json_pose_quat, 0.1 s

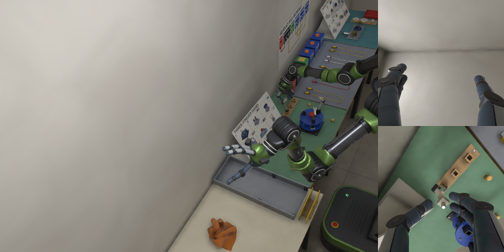R 700 -252 953, -3 0 -100, -69 -72 2, 32, tips 0 -25 146, 12 24 147, -12 24 146. L 452 813 1666, 55 83 12, -4 17 -98, 126, tips 0 75 145, 12 -74 147, -12 -74 146. Base. Camera 43 1325 2592, 50 -47 -72, -81 -56 -20
{"right": {"position": [0.700, -0.252, 0.953], "rotation": [0.006, 0.927, -0.374, -0.014], "gripper": 0.032, "thumb": [0.000, -0.025, 0.146], "index": [0.012, 0.024, 0.147], "middle": [-0.012, 0.024, 0.146]}, "left": {"position": [0.452, 0.813, 1.666], "rotation": [0.731, -0.620, 0.231, -0.168], "gripper": 0.126, "thumb": [0.000, 0.075, 0.145], "index": [0.012, -0.074, 0.147], "middle": [-0.012, -0.074, 0.146]}, "base": [0.000, 0.000, 0.000]}

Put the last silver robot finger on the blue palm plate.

{"right": {"position": [0.700, -0.252, 0.951], "thumb": [0.000, -0.025, 0.145]}, "left": {"position": [0.451, 0.813, 1.666], "middle": [-0.012, -0.075, 0.146]}}
